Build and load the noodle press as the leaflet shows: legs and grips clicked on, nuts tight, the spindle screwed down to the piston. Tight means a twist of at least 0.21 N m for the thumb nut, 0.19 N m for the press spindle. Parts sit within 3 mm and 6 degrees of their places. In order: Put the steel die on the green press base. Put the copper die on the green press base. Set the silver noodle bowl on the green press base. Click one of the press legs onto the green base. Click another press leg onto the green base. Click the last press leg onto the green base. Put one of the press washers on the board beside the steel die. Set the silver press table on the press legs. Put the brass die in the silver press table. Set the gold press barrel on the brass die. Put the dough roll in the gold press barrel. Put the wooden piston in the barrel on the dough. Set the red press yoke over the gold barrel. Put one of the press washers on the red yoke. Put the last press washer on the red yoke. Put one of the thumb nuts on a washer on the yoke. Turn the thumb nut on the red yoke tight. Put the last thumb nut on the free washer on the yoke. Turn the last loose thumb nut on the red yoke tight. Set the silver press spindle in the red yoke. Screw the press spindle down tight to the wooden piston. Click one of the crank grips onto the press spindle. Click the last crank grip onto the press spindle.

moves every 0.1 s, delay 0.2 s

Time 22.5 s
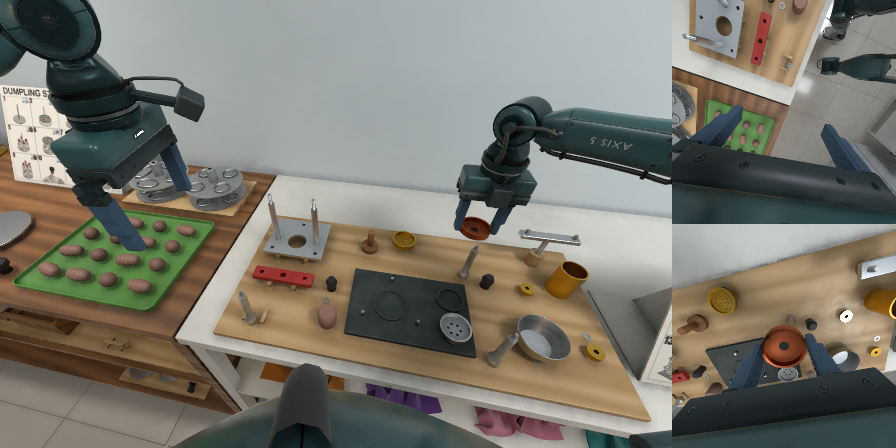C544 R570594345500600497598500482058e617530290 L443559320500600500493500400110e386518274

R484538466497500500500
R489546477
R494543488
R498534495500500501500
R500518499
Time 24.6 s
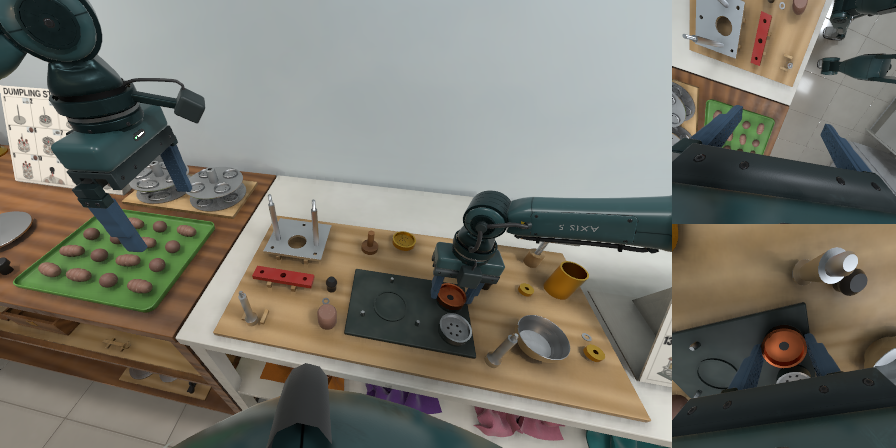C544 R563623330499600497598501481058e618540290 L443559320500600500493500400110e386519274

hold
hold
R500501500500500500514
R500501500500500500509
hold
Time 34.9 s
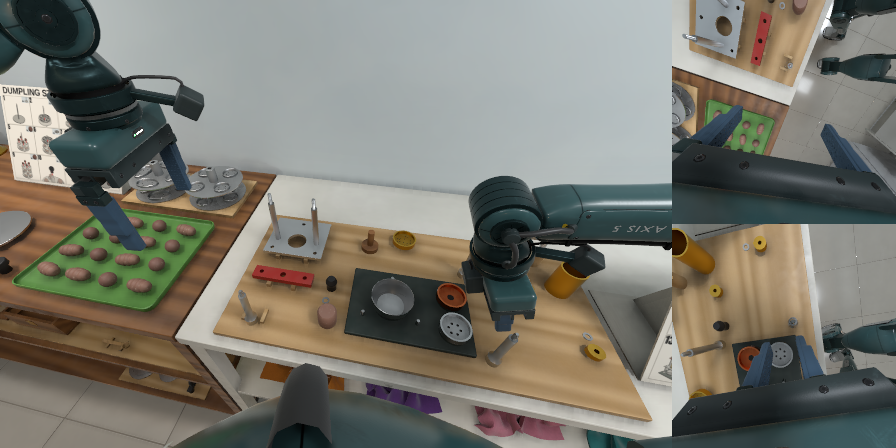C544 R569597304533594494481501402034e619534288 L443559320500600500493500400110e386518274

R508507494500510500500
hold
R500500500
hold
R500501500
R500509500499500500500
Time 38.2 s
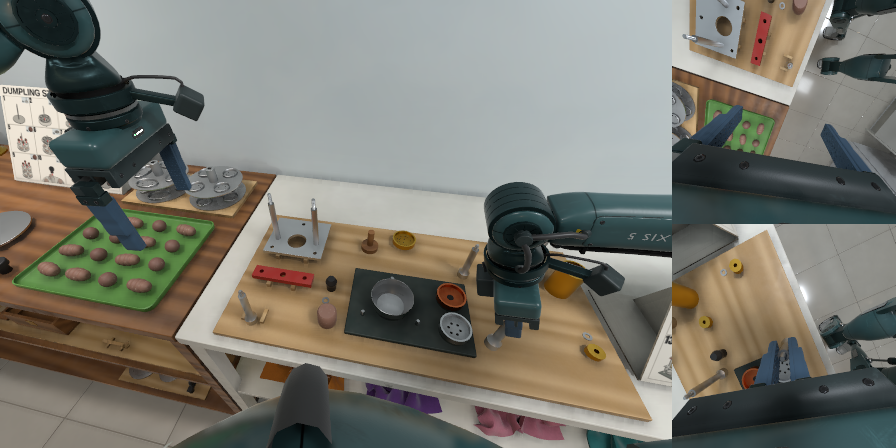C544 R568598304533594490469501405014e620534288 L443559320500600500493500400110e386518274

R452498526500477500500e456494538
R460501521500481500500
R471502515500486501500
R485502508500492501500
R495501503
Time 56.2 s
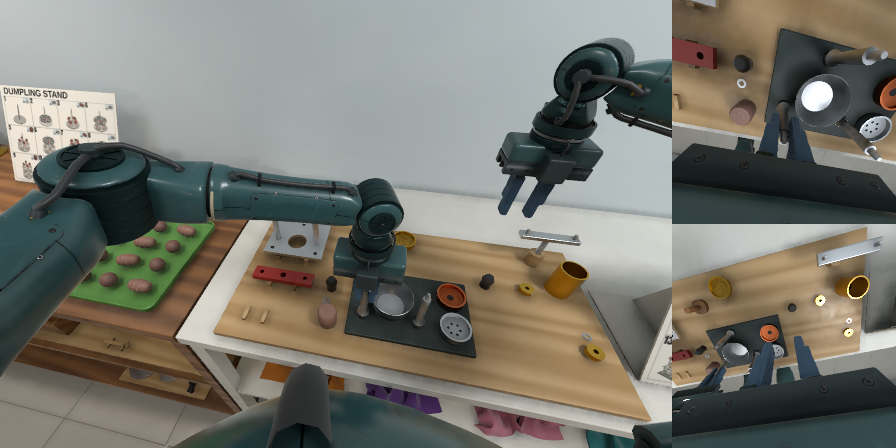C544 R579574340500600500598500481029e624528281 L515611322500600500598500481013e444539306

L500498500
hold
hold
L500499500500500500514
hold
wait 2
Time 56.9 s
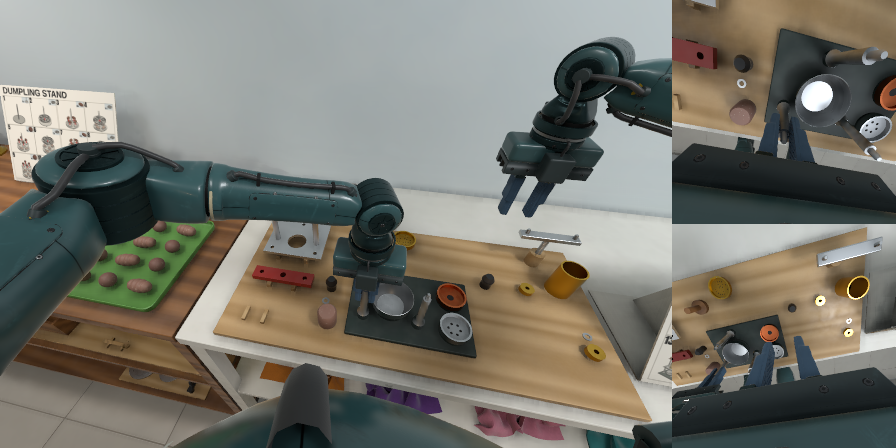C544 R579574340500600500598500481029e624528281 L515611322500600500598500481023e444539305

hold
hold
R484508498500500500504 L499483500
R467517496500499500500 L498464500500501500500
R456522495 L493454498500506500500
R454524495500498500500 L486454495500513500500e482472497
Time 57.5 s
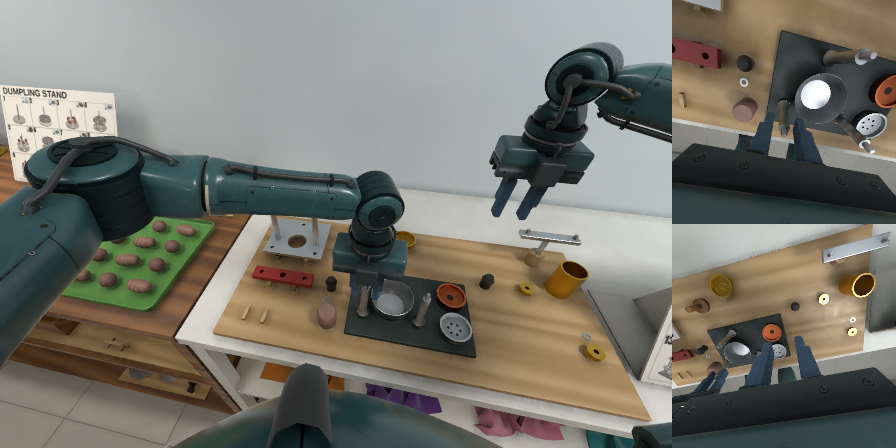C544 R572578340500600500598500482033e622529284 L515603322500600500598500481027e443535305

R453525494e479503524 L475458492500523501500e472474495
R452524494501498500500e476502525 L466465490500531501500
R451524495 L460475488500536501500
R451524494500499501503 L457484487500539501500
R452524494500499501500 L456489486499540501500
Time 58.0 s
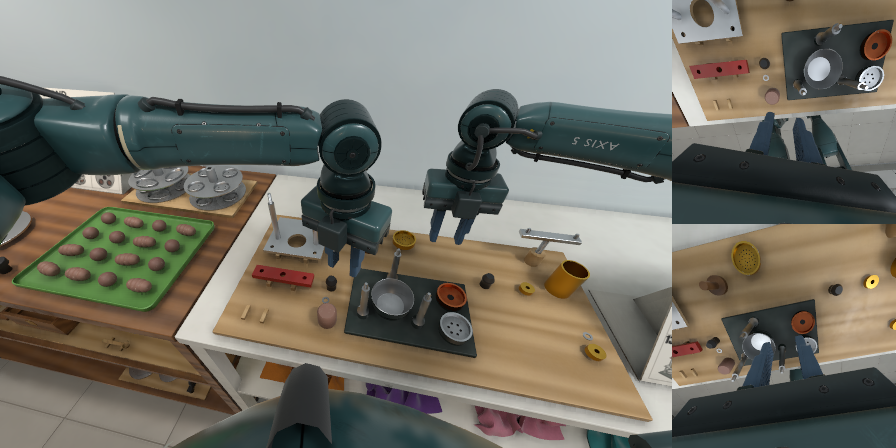C544 R547590337501600500599499485033e610530297 L501582317500600501580500439027e427524302

R452524495500498500494 L455491486499541501500
R452525495500498500500 L455492486499541501500e457500480
R452524495 L455493486500540501500e459500477
R453524494501499501500 L456492486500540501500e459501474
R452524494501498501500 L458492487500539501500
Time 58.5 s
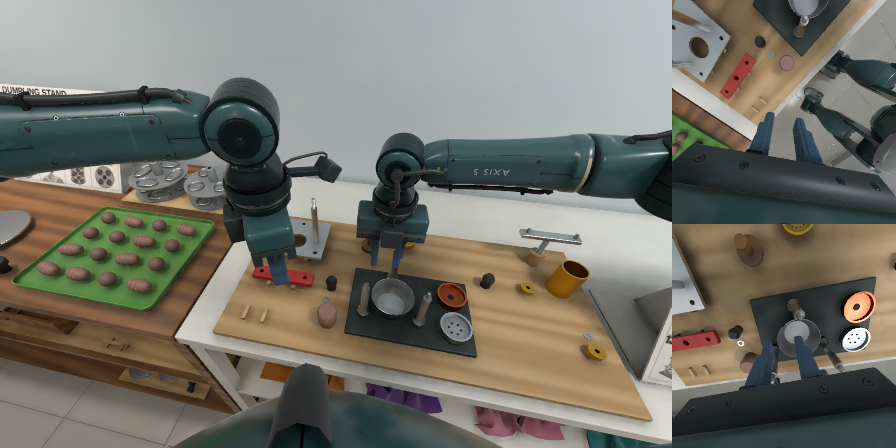C544 R523602334501600500599499487030e594535308 L479577310500600500524500403027e408524295

R453526494 L465493489499533501500
R457528495500499500500 L474495492499525501500
R472529497 L486497496500513500500
R486526499501499501500 L495500499500504500500
R496516499
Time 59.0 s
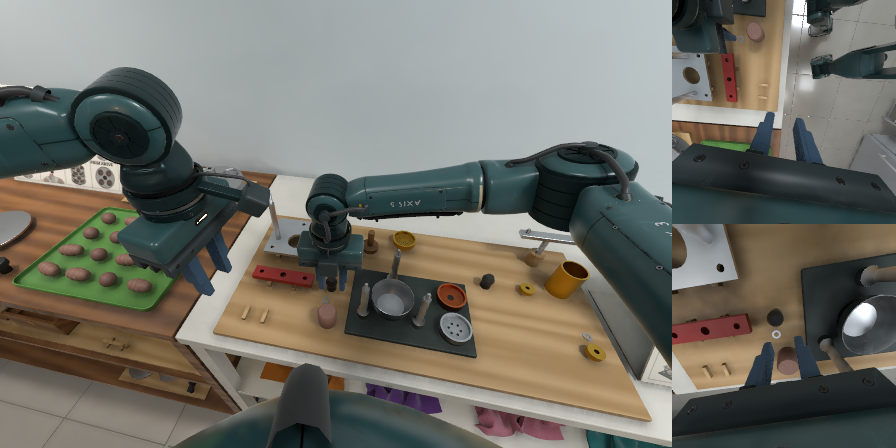C544 R498618331501600500599499489030e569545315 L461574304500600500465500406027e390526281

R499506500
hold
hold
R501508500
R501515500501500500500
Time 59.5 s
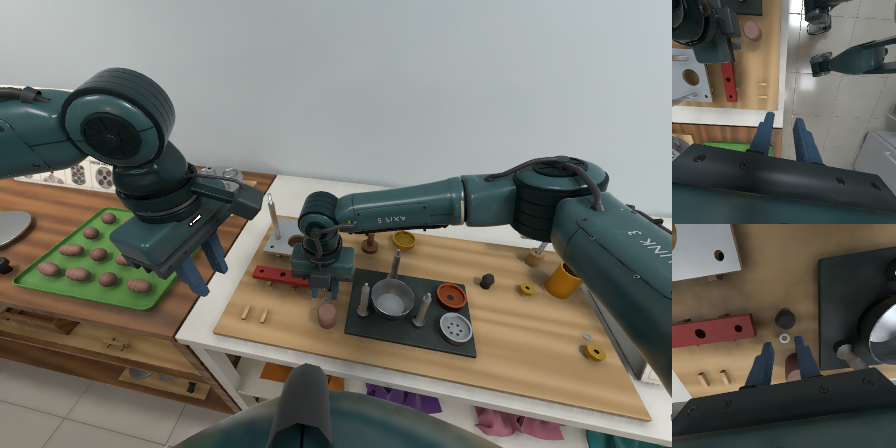C544 R497623331500600501599500490030e567548315 L460574304500600500465500406027e389526281

R501514500
R500509500
hold
hold
R500501500500500500483
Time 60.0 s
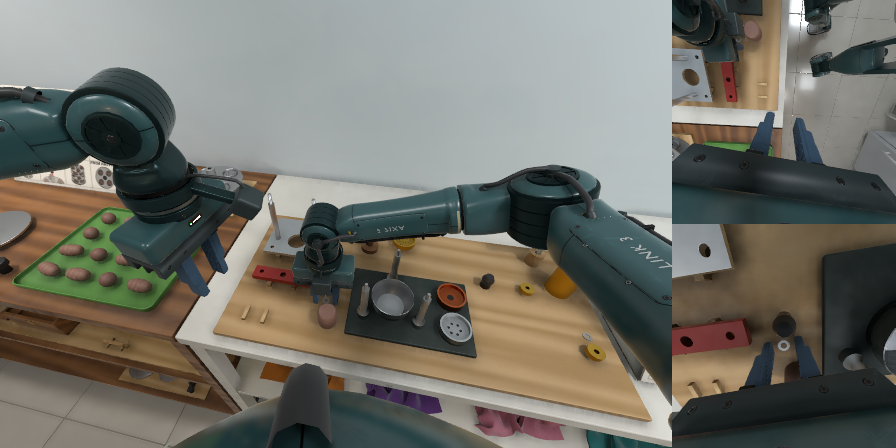C544 R497628331500600502599500490030e567551315 L460574304500600500465500406027e389526281

hold
hold
hold
R500500500
R500494500
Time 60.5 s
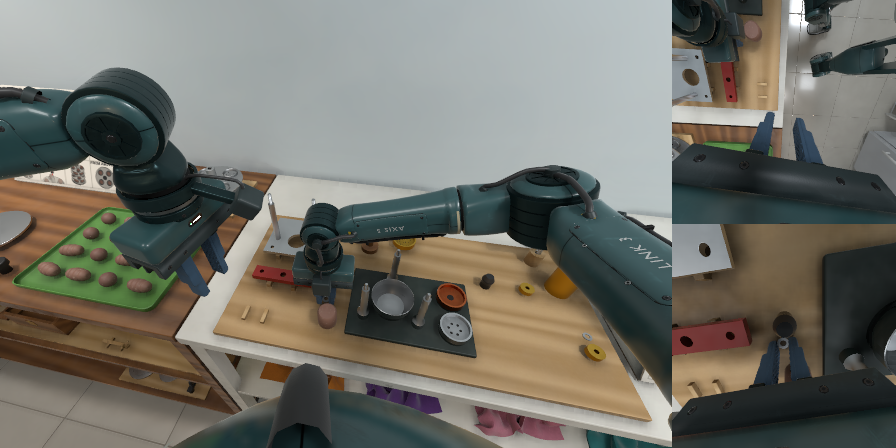C544 R497628331500600502599500490015e567551315 L460574304500600500465500406027e389526281

R500487500500500500497
R500484500
R500487500
R500493500
hold
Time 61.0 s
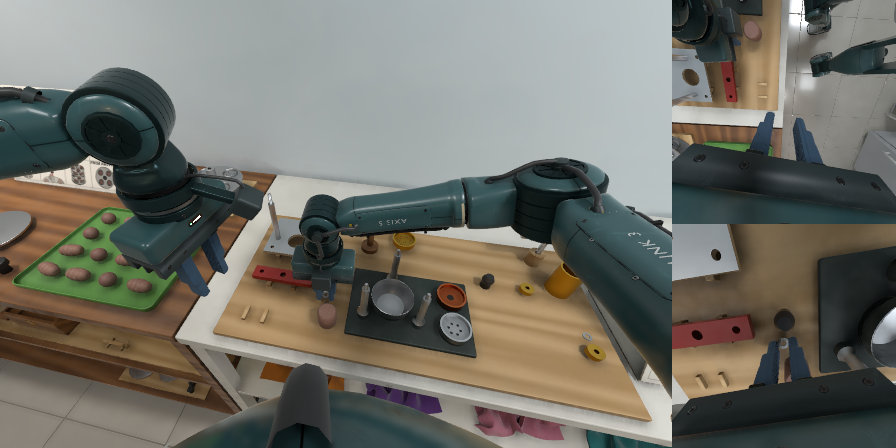C544 R497623331500600502599501490015e568548315 L460574304500600500465500406027e389526281

hold
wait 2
R500482500
R501464500
R506454499500501499500
R512454497500502499500
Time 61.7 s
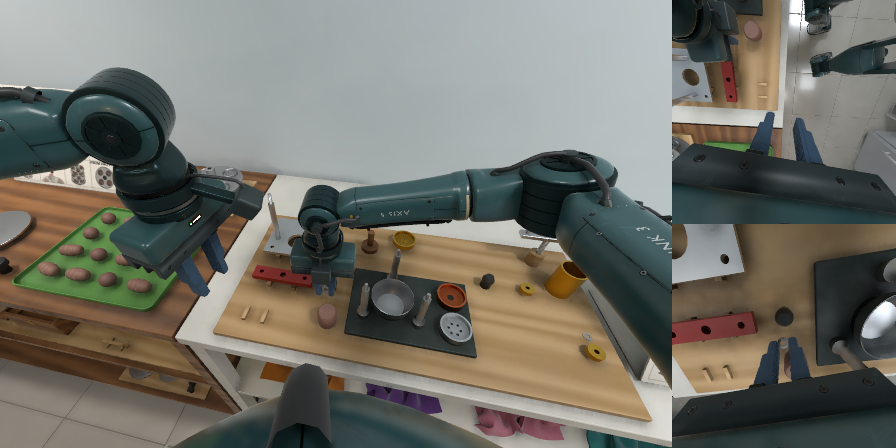C544 R497614331500600502599501490015e569544315 L460574304500600500465500406027e389526281

R523458496500504500500
R535467493499506500500e536478491
R544479491499508500500 Le501498500
R548489489499509500500
R550495489499509500500
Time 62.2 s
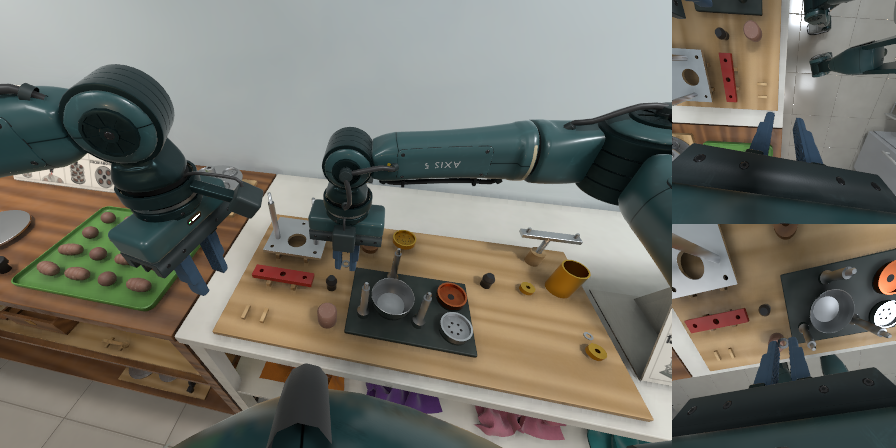C544 R512594328500600502598500481015e585531312 L460573304500600500465500406027e389526281

R551499489499509499500
R551499489500510499500 L500500500
R551499488500510499500
R551499489499509500500
R551499489499509500500
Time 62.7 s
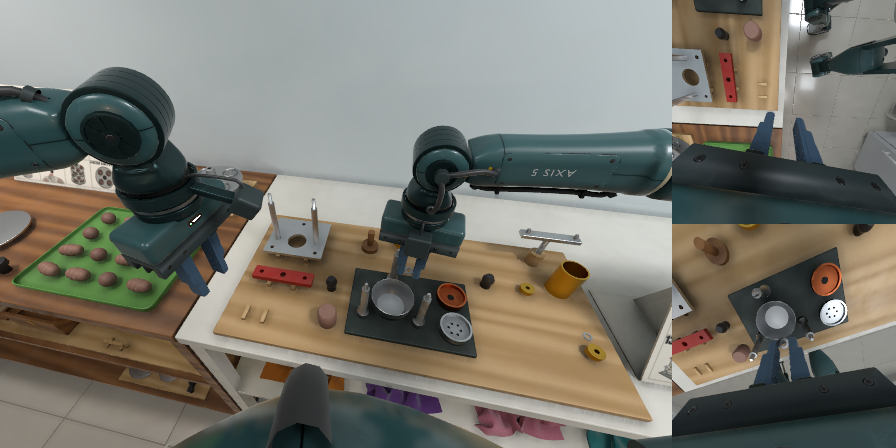C544 R539593322500600501593500464015e610531298 L460574304500600500465500406027e389526281

R551499489499509499500
R551500489499509499500
R550506489499509500500
R547514489500509500500
R538527491500507499500
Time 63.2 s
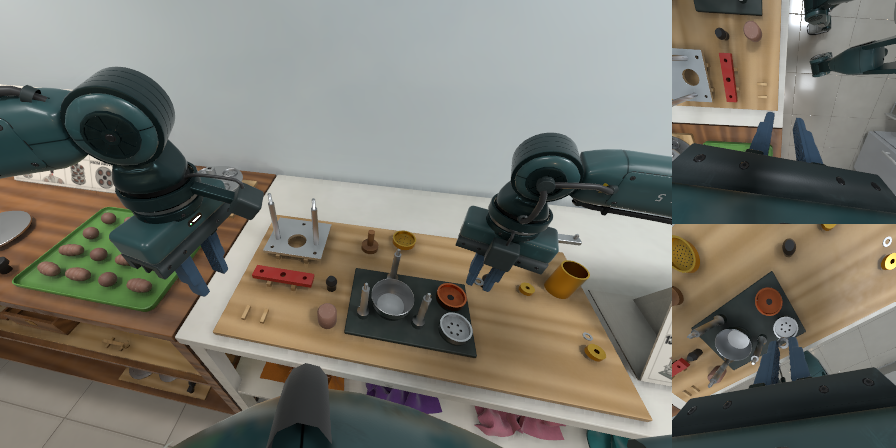C544 R567594316500600500586500449015e629534274 L460574304500600500465500406027e389526281

R529538494500505499500
R517546497499503500500
R508548498 L500500500
R502541499
R500531499e497503509
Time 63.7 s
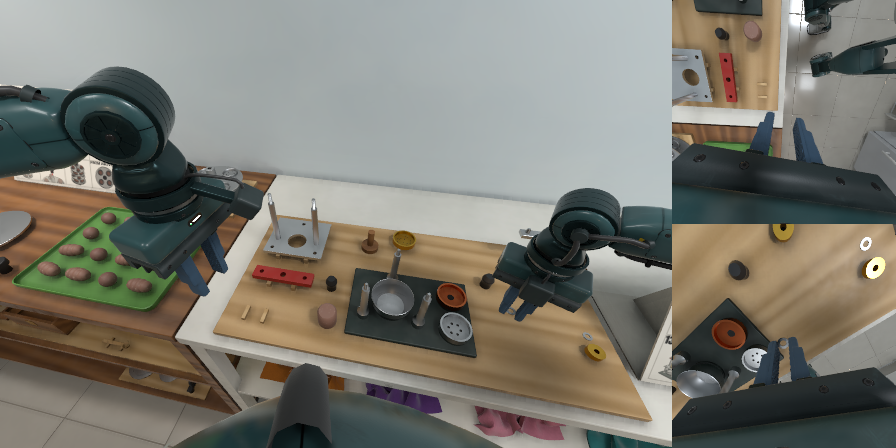C544 R580614313500600499581499442015e633539264 L460574304500600500465500406027e389526281

R499517500
hold
hold
hold
hold
R500508500
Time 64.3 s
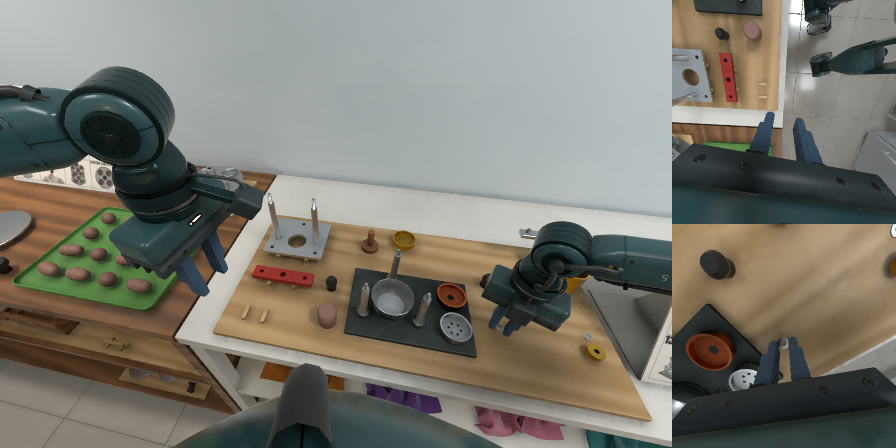C544 R580623313500600499581500442015e632540267 L460574304500600500465500406027e389526281

R500515500
R500514500
R500509500501500500514
R500505500
hold
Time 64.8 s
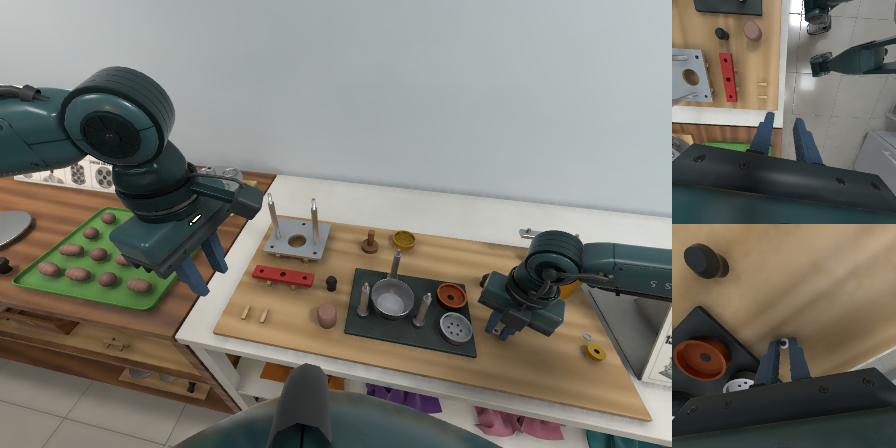C544 R580627313500600499581500442015e631541268 L460574304500600500465500406027e389526281

hold
hold
R499501501500500500500
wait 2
R498484502500500500506
R496466503
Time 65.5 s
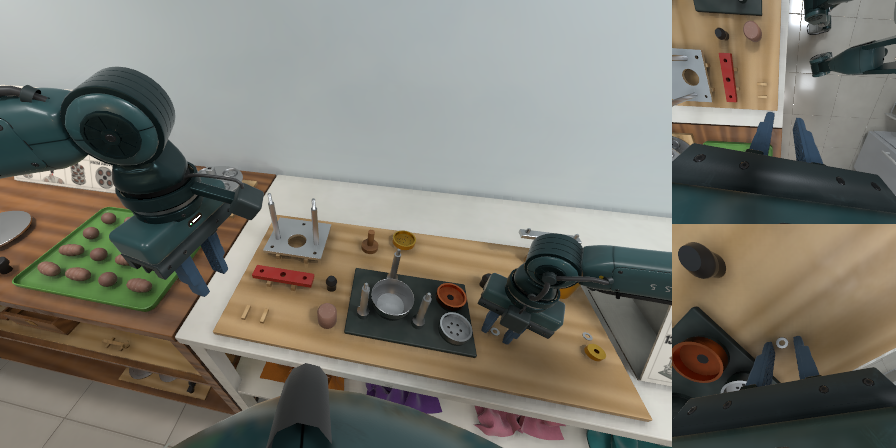C544 R580628313500600500581500442028e631541268 L460574304500600500465500406027e389526281

R490456507500498500500
R482456511501497500500
R472462518501496499500
R465471522501495498500
R460478525502495498500e476490543 Le500500500
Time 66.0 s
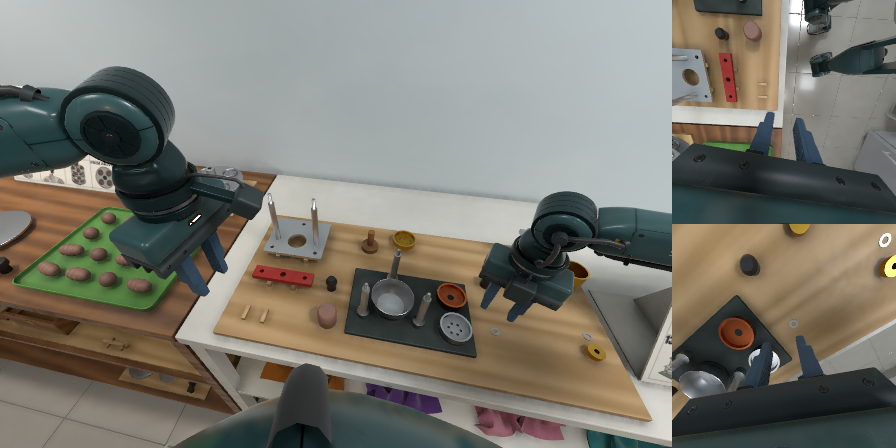C544 R574609316500600501583500444034e631538268 L460574304500600500465500406027e389526281

R458484526502494499500
R458486527502494499500
R457487527502494499500
R457486527503494499500
R457486527503494500500
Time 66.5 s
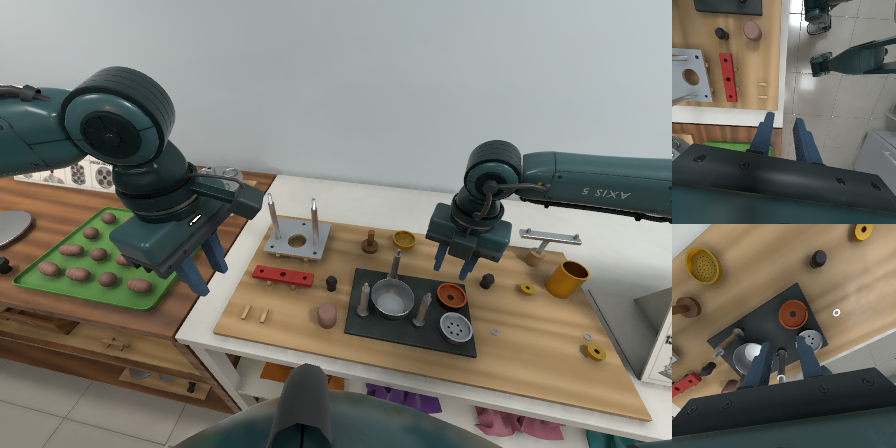C544 R550598331504600505589499454034e614534294 L460574304500600500465500406027e389526281

R457486527503494500500
R457486527503494499500e460491525
R457486527503494499500e458489522
R457487526502494500500
R457487527502494500500
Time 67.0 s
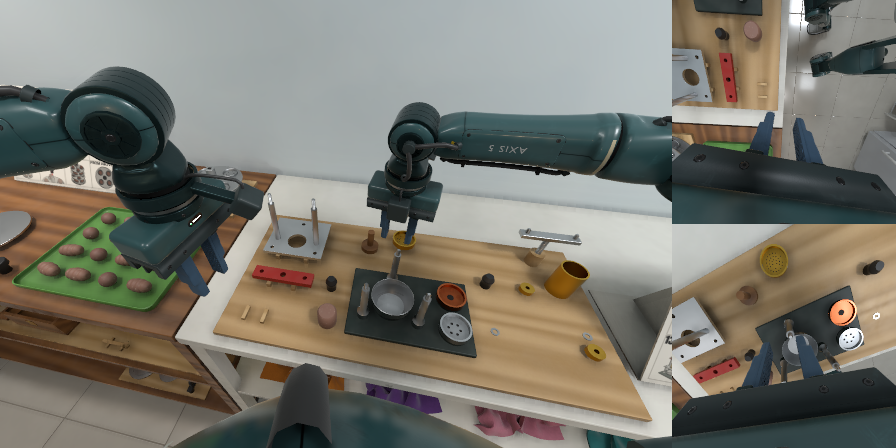C544 R527590346504599510593499464034e592530309 L460574304500600500465500406027e389526281

R457486527503494500500
R457486527503493500500
R457486527503493500500
R457488527503494500500
R460492525503495500500
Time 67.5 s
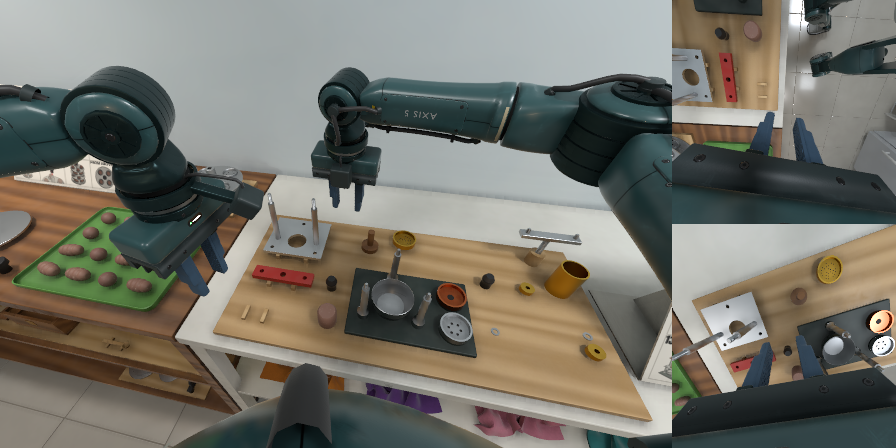C544 R504583361504599514597500475034e566527315 L460574304500600500465500406027e389526281

R471505518503496500500
R484516510
R495515505501499500500
hold
hold
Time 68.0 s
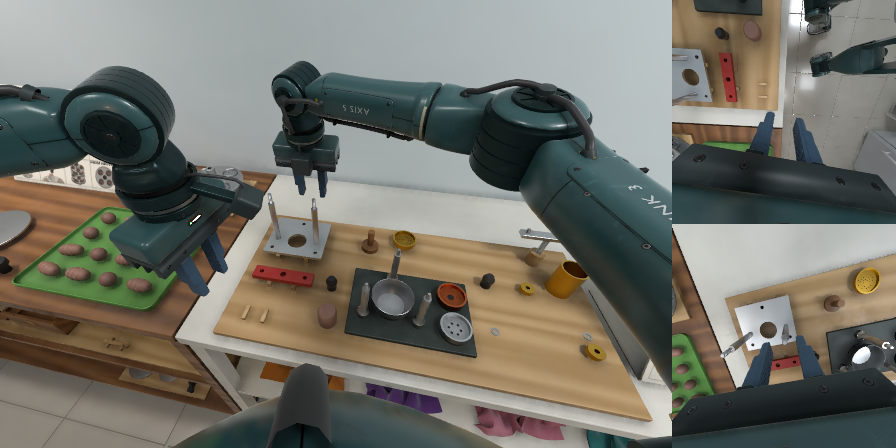C544 R490585369503598517598500481034e549530315 L460574304500600500465500406027e389526281

hold
R501511501
R501523501501500500500
R501528501
R501527500
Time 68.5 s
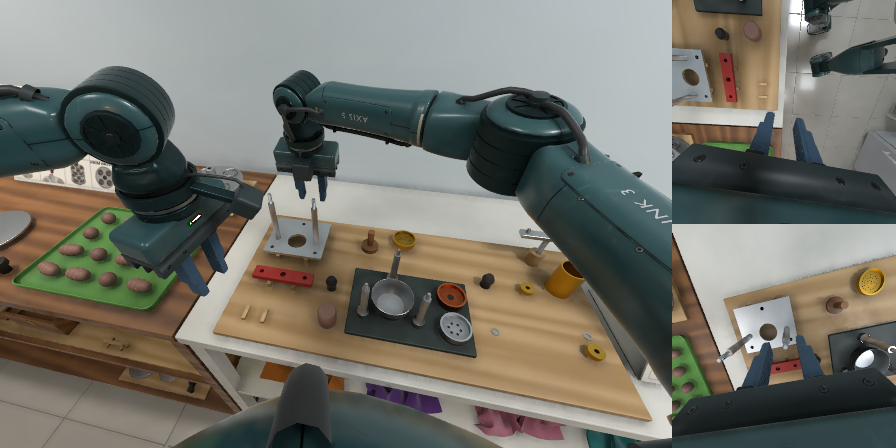C544 R491590369503598518598500481034e550532316 L460574304500600500465500406027e389526281

R500525500
R500523499
R500514500
R500505500
hold
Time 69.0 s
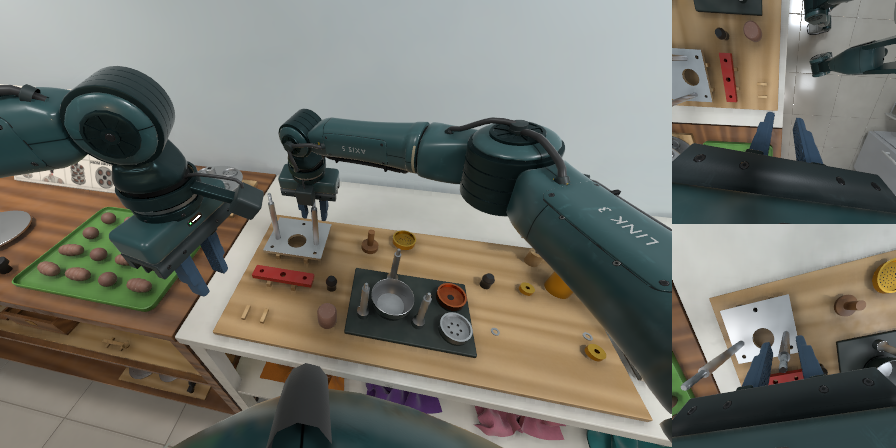C544 R491602369503598518598500481034e549538316 L460574304500600500465500406027e389526281

R500500500500500500474
R500500500
hold
hold
hold
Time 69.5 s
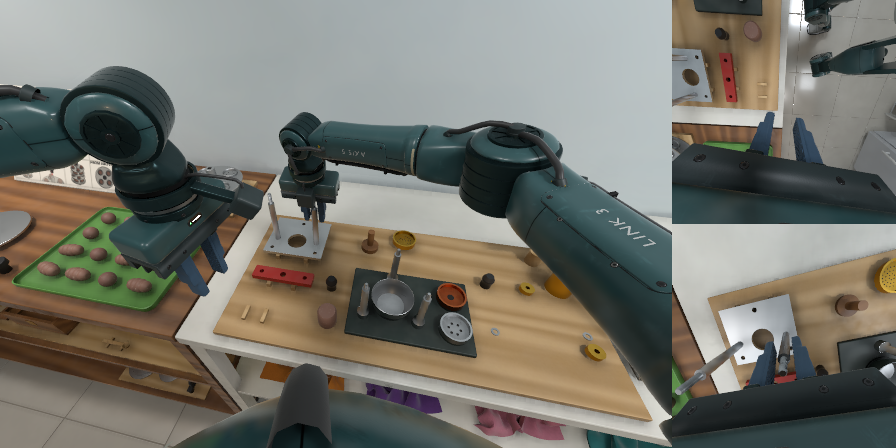C544 R491602369503598518598500481019e549538316 L460574304500600500465500406027e389526281

hold
R500498500
R500493500
R500487500
R499483500
R499483500
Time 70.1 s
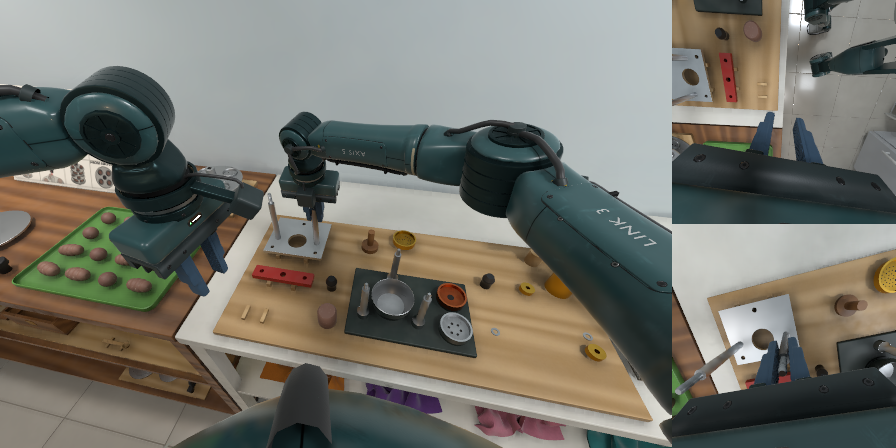C544 R491601369504598518598499481014e549537315 L460574304500600500465500406027e389526280

R500489500
hold
hold
hold
R504484497501500502500
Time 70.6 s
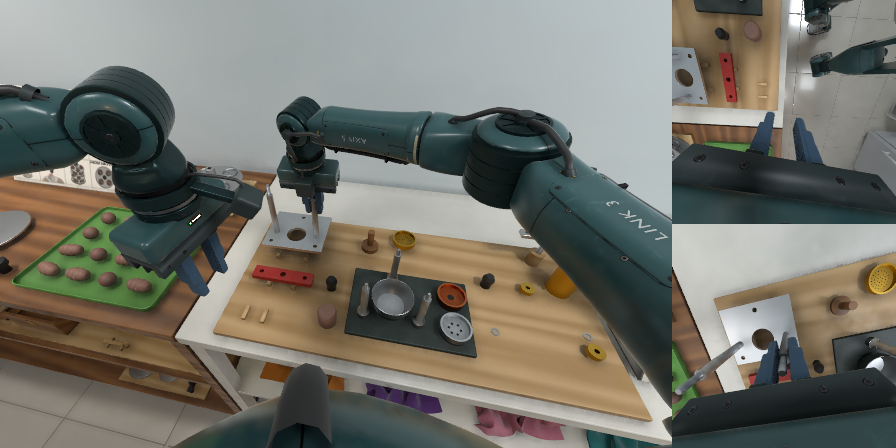C544 R491596369504598518598500481014e549535316 L460574304500600500465500406027e389526281

R510470493
R523467486
R533475478
R539480476
R539481474
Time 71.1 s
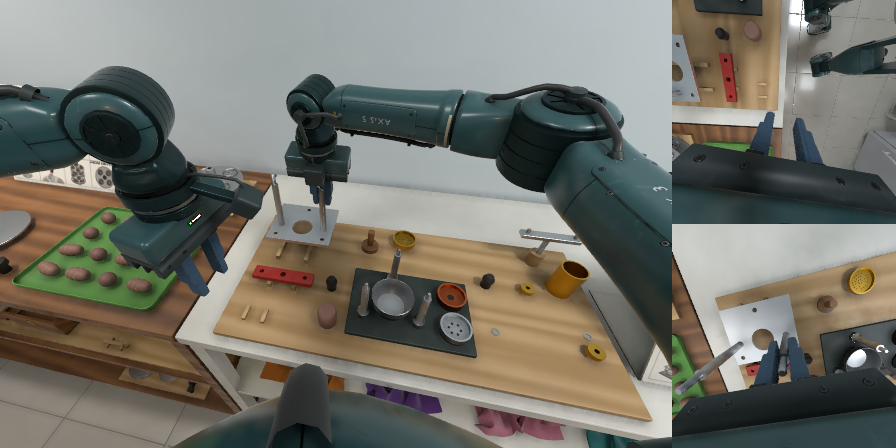C544 R500585363503598519598501481014e563528316 L460574304500600500465500406027e389526281

R539482474
R539482474
R540482474
R539482474
R539482474
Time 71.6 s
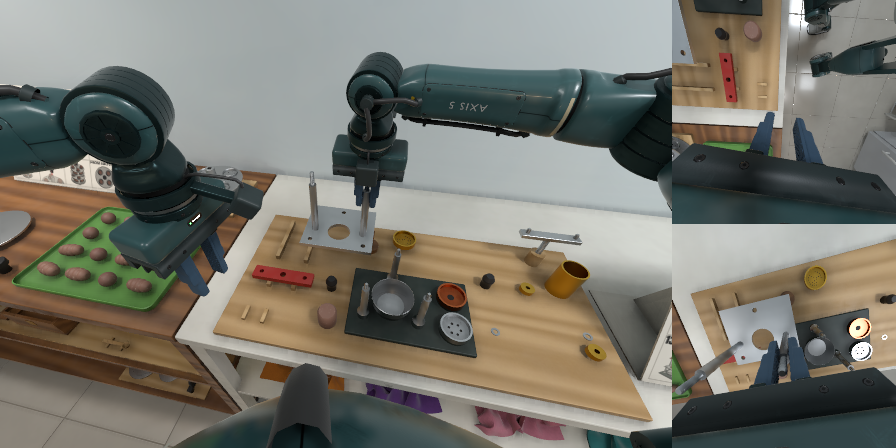C544 R521576349502598519598501482014e588523309 L460574304500600500465500406027e389526280

R539483474
R540487474e538496473
R537494475e534499473
R525507483e523505481
R512516492e511508491
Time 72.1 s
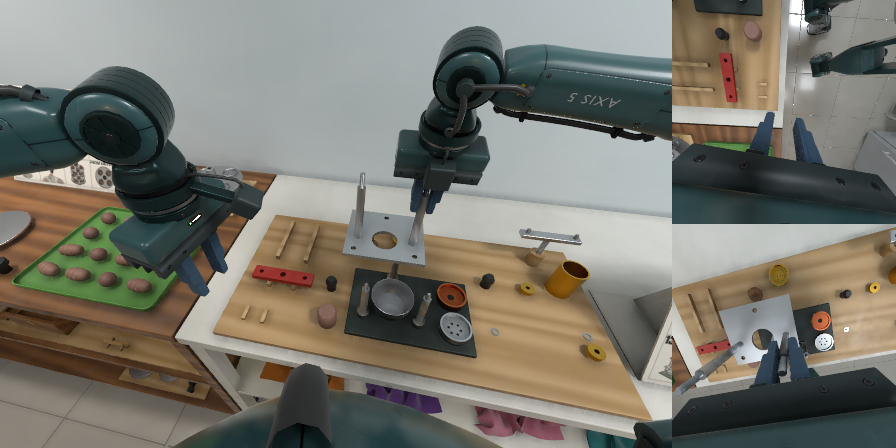C544 R541570335502598519598501481014e609522296 L460574304500600500465500406027e389526281

R503513498
R500504499
hold
hold
R498500490
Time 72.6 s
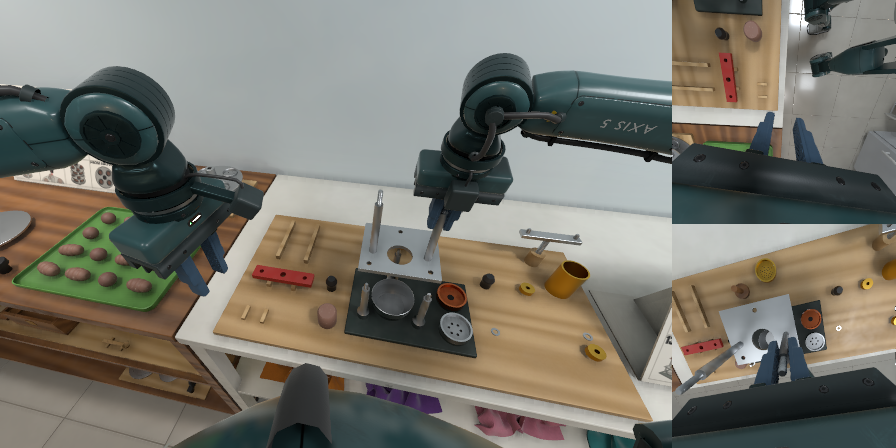C544 R545575333503598518598501481014e612524294 L460574304500600500465500406027e389526281

R497501480
R497502480
R497501487
R498501494
R499501498
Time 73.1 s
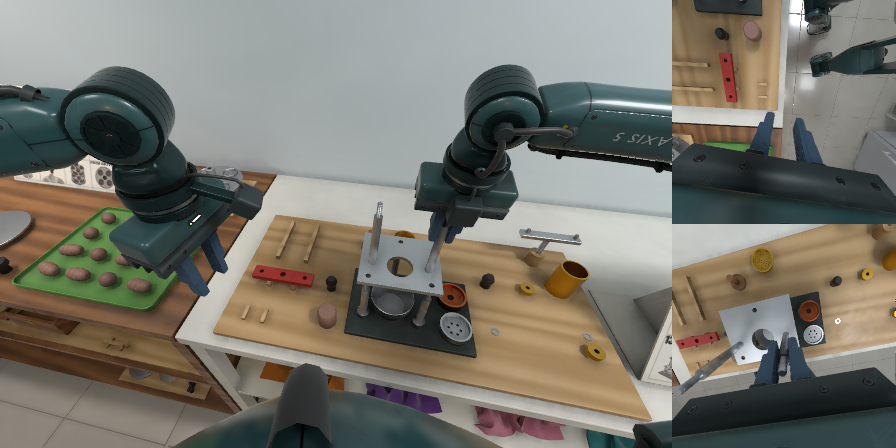C544 R544576326503598519598501481014e613524293 L460574304500600500465500406027e389526281

R500504499
R500507499
R500509500
R499509500
R499506500
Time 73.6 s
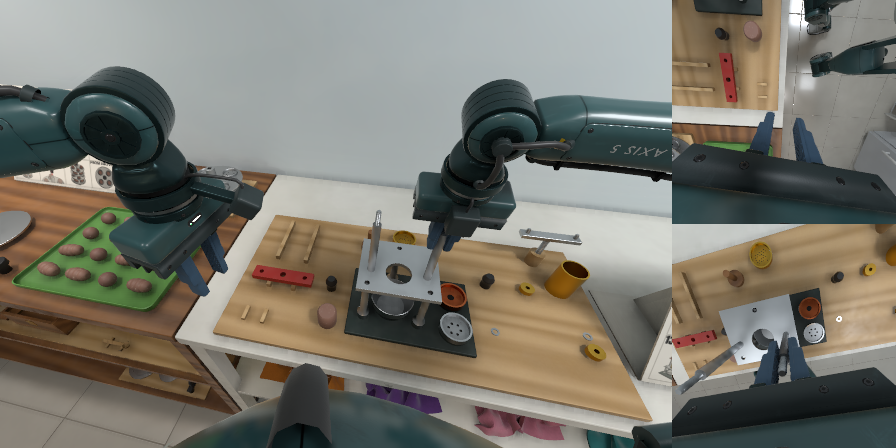C544 R543579325503598518598501481014e613525293 L460574304500600500465500406027e389526281

hold
hold
R500501500500500500514
hold
hold
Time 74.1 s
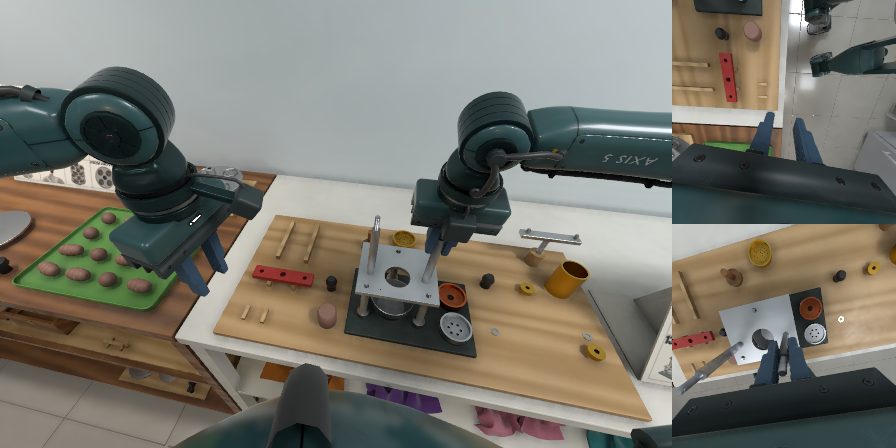C544 R543581325503598518598501481016e613526294 L460574304500600500465500406027e389526281

hold
hold
hold
R500482500500500500540
R500463501500500500540
R500451502500500500540e498478497
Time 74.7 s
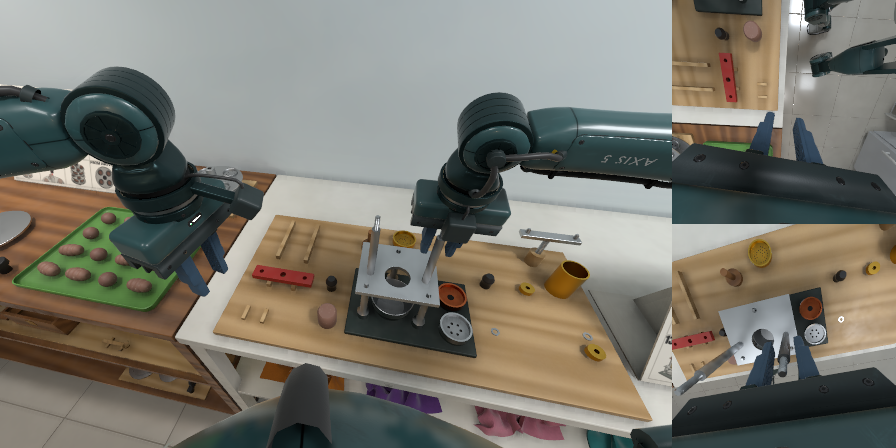C544 R543581325503598518598501481028e613526293 L460574304500600500465500406027e389526281

R500454505499500500537e495478499
R501482517498500500500
R501515530496499500500
R502535536496500501500
R502541536497500501500
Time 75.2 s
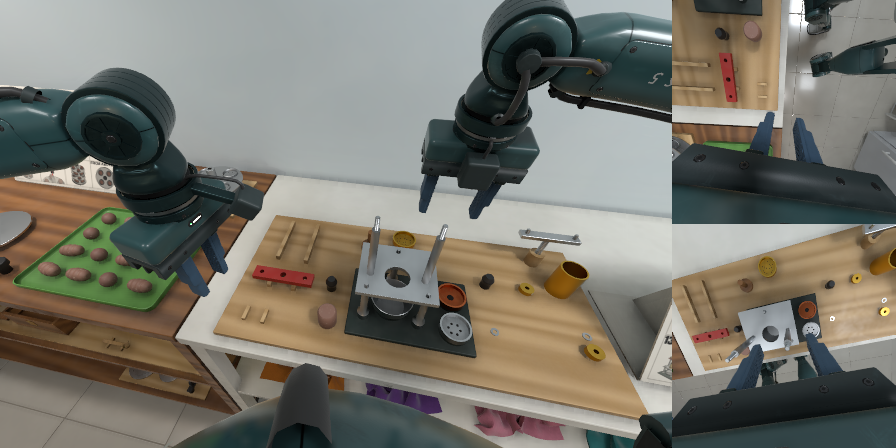C544 R544563329502598518598501481065e612519294 L460574304500600500465500406027e389526281

R502543534497500501500
R502543534497500500500
R502543534497500500500
R502543534497500501500
R502543534497500501500
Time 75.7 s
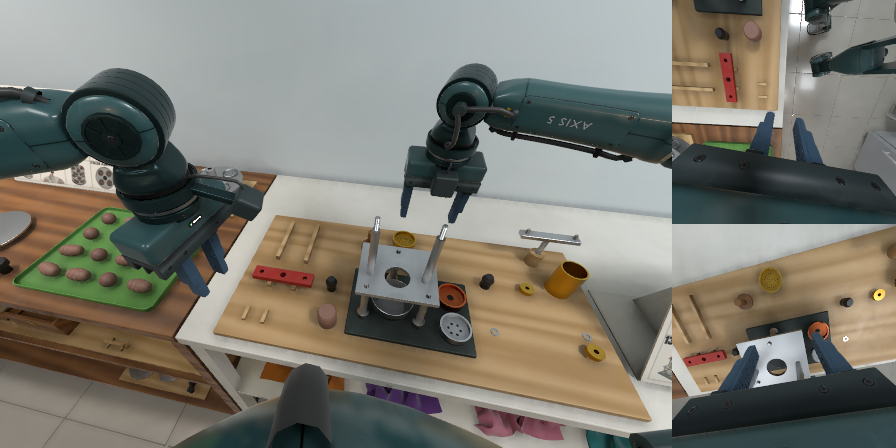C544 R545583348501599510598501481075e606528300 L460574304500600500465500406027e389526281

R501543534497500501500
R501543534497500501500
R502542532497500501500
R501538524
R500530515500500500500
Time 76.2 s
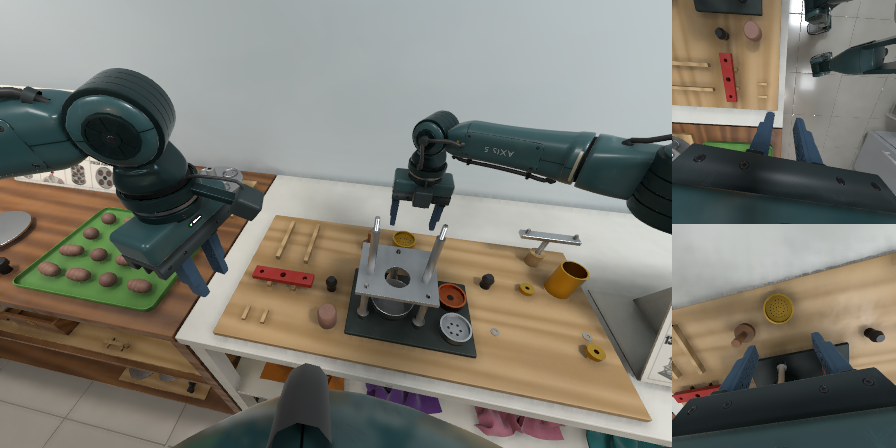C544 R546608368500600502598501481075e590542310 L460574304500600500465500406027e389526281

R500517507
R501506502
hold
R500500500500500500500
hold
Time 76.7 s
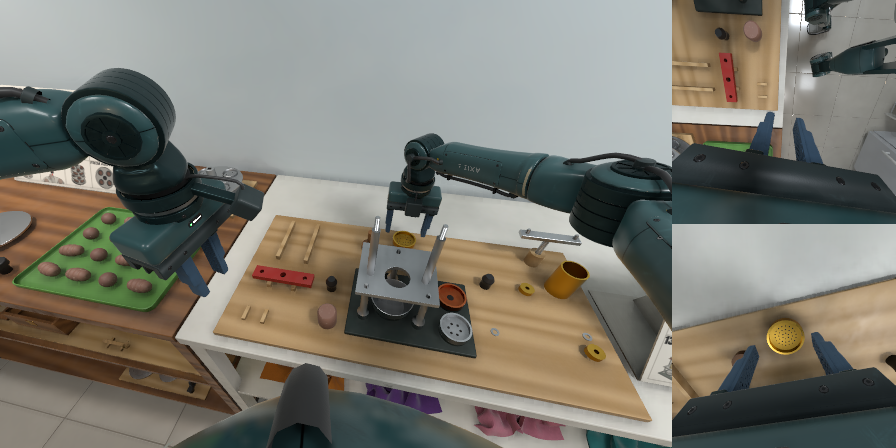C544 R546618373500600501598501481075e585547311 L460574304500600500465500406027e389526281

hold
R501509500
R502517500
R501520499
R500516499
